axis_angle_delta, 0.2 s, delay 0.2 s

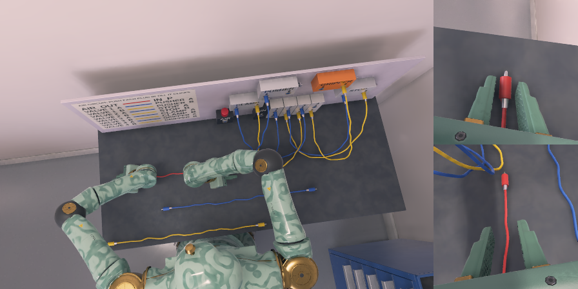R 433 -118 86, 4 -70 -71, -100 -7 1, 30. L 468 361 16, 8 71 -70, 99 -12 -1, 26. Base. Camera 272 -35 1305, 23 -3 -97, -13 -99 0

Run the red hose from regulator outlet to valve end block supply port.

right position: 0.0 0.0 0.0
left position: 0.0 0.0 0.0; rotation: -1.00 0.06 -0.01 0.5; gripper: 0.4
